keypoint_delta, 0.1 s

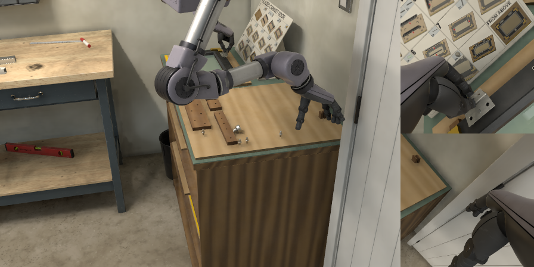R 317 670 1186, 2 100 -10, 92 2 39, 96, tips 15 -12 123, 26 105 124, 5 106 125, -16 106 122, -40 102 103. L 97 776 2124, 3 100 4, -100 3 -5, 0, tips 15 -40 124, 21 -53 125, 5 -51 125, -12 -43 56, -28 -41 50. Base. Camera 843, -2 51 86, 100 4 0

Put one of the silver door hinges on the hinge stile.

L501505500495500499504499500t503481492i499510496m500508496r500500500l500500500 B500500500
